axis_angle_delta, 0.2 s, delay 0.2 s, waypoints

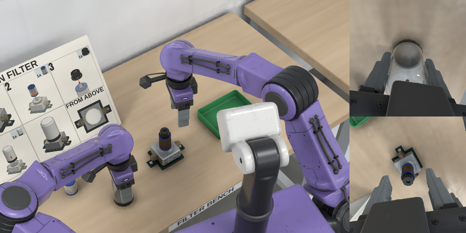R 540 -71 185, 0 0 -100, -99 13 0, 59. L 463 138 47, 0 1 -100, -100 0 0, 56. Base. Camera -369 321 1300, 61 -25 -75, -40 -92 -2

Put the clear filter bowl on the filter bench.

right position: 1.1 3.7 -1.1; rotation: 0.00 0.00 -1.00 10.5; gripper: 5.6
left position: 0.0 0.0 -0.3; gripper: 4.6
base: 0.0 0.0 -0.1
